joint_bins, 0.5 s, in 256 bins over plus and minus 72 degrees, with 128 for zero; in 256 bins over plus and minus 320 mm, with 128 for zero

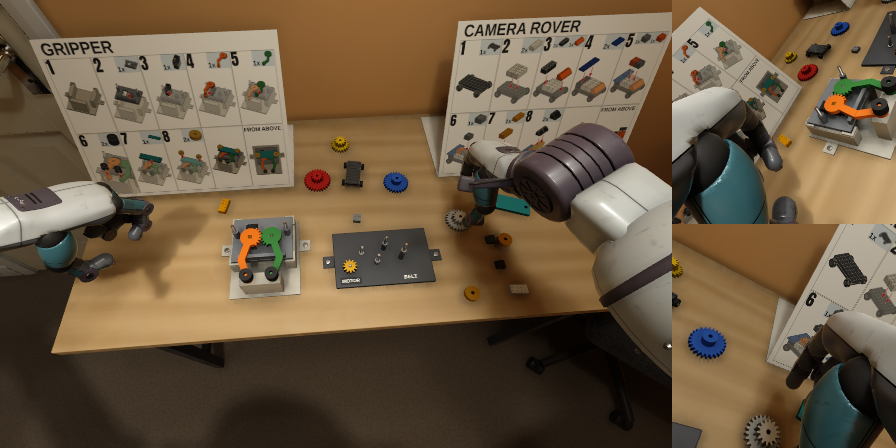R joints -24 111 57 100 77 -54 40, 802 -468 93, -1 2 -100, 100 -9 -1, 44, tips 21 14 150, 21 102 152, 9 55 92. L joints 143 54 -97 127 76 -63 47, 655 91 150, 1 0 -100, -85 52 -1, 16, tips 24 -32 133, 26 -84 135, 9 -54 93. Torso joints 287. Base. Camera 456 -234 601, 49 1 -87, 3 -100 0

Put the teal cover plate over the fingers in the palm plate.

122 131 127 105 132 134 122 94 128 128 128 128 128 128 128 128 128 128 128 128 128 128 128 128 35 128 128 128 128 128 128 128 128 128 128 128 128 128
